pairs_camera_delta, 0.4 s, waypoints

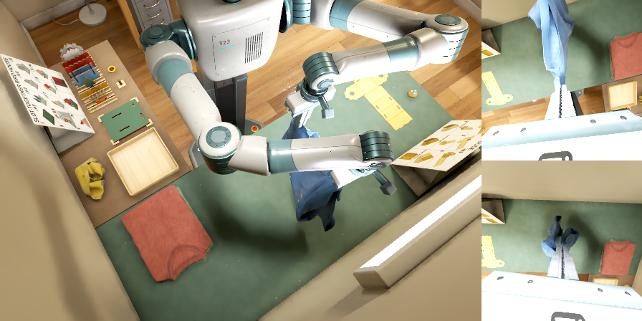R 288 68 948, -1 35 94, -89 42 -17, 3. L 187 -121 1018, -1 36 93, -89 43 -18, 3. Base. Camera 1452, 1 -35 -94

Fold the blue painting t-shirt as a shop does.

R: position x=+52 y=-28 z=+15 rotation rx=-0.2 ry=-1.5 rz=-3.3 grip=-2 | L: position x=+36 y=-22 z=+12 rotation rx=+0.3 ry=-1.1 rz=-3.1 grip=-1 | base forward=+0 left=+0 turn_left=+0.0
